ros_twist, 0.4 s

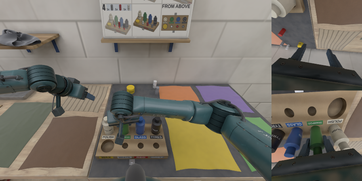R 418 51 932, 34 6 -94, -17 98 0, 41. L 503 231 1015, 56 -15 -82, 26 97 0, 70. Base. Head 0 39. Camera 115 0 1364, 78 0 -63, 0 -100 0

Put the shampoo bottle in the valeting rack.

right_twist: {linear: {x: 0.000, y: 0.002, z: -0.017}, angular: {x: 0.00, y: 0.00, z: 0.00}}
right_gripper: {position: 0.032}
left_twist: {linear: {x: 0.000, y: 0.000, z: 0.000}, angular: {x: 0.00, y: 0.00, z: 0.00}}
left_gripper: {position: 0.070}
cmd_vel: {linear: {x: 0.000, y: 0.000}, angular: {z: 0.000}}
head: {pan: 0.00, tilt: 0.00}
